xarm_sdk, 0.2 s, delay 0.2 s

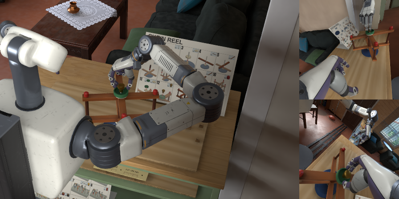R 492 -66 961, 0 -1 -100, -11 99 -1, 36, tips 15 21 125, 24 72 125, 6 72 125, -10 41 66, -21 40 59. L 457 252 931, -21 -27 -94, -79 62 0, 46, tips 15 -5 125, 15 -89 126, 6 -43 74, -10 -40 66, -21 -39 59. Base. Camera -631 -614 1928, 72 28 -64, 40 -92 6
right.set_servo_cartesian([492.2, -66.1, 961.2, -179.6, 0.1, -173.9])
right.set_gripper_position(315)
right.move_thumb(14.7, 21.3, 124.7)
right.move_index(24.0, 72.1, 125.4)
right.move_middle(6.3, 71.5, 124.8)
right.move_ring(-9.7, 40.6, 66.0)
right.move_little(-21.0, 39.6, 59.4)
left.set_servo_cartesian([456.8, 252.1, 930.6, 179.8, -19.9, -128.2])
left.set_gripper_position(405)
left.move_thumb(15.0, -5.2, 124.5)
left.move_index(15.0, -88.6, 125.9)
left.move_middle(6.4, -43.3, 73.7)
left.move_ring(-9.8, -40.4, 65.7)
left.move_little(-21.2, -38.9, 59.3)
base.move(0.0, 0.0, 0.0)

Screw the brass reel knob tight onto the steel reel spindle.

right.set_servo_cartesian([491.4, -64.5, 961.1, -179.5, -0.2, -128.2])
right.set_gripper_position(314)
right.move_thumb(14.6, 21.4, 124.7)
right.move_index(23.9, 72.5, 125.4)
right.move_middle(6.3, 71.4, 124.7)
right.move_ring(-9.7, 40.4, 65.3)
right.move_little(-20.8, 39.6, 59.5)
left.set_servo_cartesian([456.7, 252.7, 930.4, 179.9, -20.0, -128.2])
left.set_gripper_position(402)
left.move_thumb(15.0, -5.5, 124.6)
left.move_index(14.9, -88.5, 125.9)
left.move_middle(6.4, -43.3, 73.8)
left.move_ring(-9.9, -40.6, 65.4)
left.move_little(-20.9, -39.0, 59.3)
base.move(0.0, 0.1, 0.0)
